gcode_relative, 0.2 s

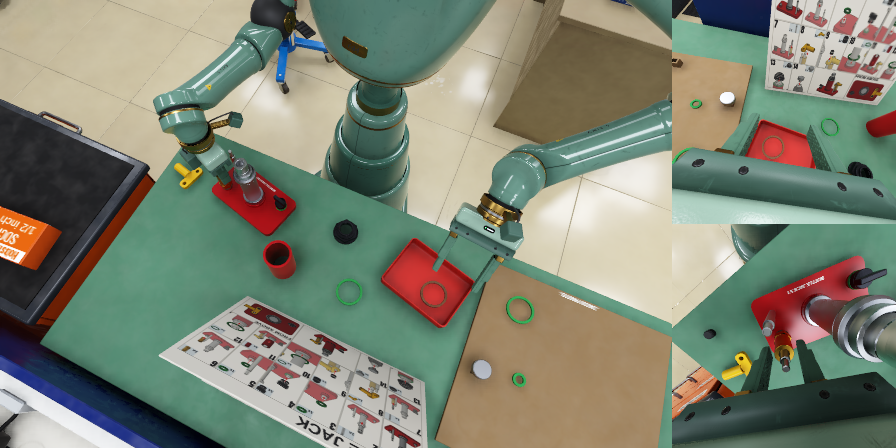R 463 -141 86, -2 7 -100, 20 98 7, 34. L 391 406 179, 74 7 -67, 9 -100 0, 67. Base. Camera 660 321 853, -30 -21 -93, -58 81 1

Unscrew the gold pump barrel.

T1 G91 G1 X0.3 Y0.3 Z-2.0
